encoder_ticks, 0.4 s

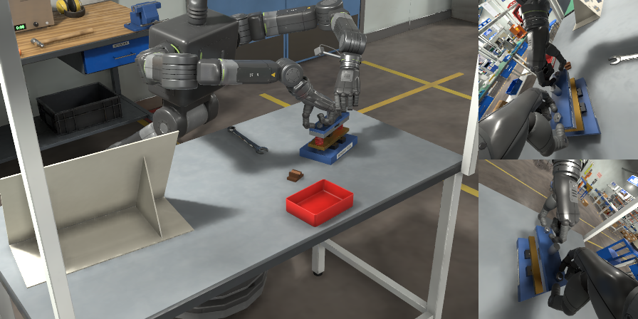R joints 119 34 -110 94 101 -44 7, 566 -65 99, 0 0 -100, 63 77 -1, 14, tips 17 27 107, 17 68 108, 7 44 73, -9 40 65, -21 39 59. L joints 111 34 -99 86 113 -53 -23, 567 63 99, 0 0 -100, -35 94 0, 14, tips 17 -27 106, 17 -68 107, 7 -44 73, -10 -40 65, -22 -39 59. Torso joints 180. Base. Camera 1408 -1533 909, -54 69 -47, 80 60 -4
3404,2436,801,3118,3198,1543,2133,14,17,27,107,17,68,108,7,44,73,-9,40,65,-21,39,59,3311,2432,920,3025,3331,1443,1789,14,17,-27,106,17,-68,107,7,-44,73,-10,-40,65,-22,-39,59,180,0,0,2048

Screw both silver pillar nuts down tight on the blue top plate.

3270,2397,979,2923,3434,1324,1524,7,17,32,105,18,64,106,7,44,71,-9,40,62,-20,39,56,3464,2416,742,3181,3031,1535,2486,13,18,-27,106,17,-66,108,7,-44,73,-10,-40,66,-21,-39,60,178,0,0,2048
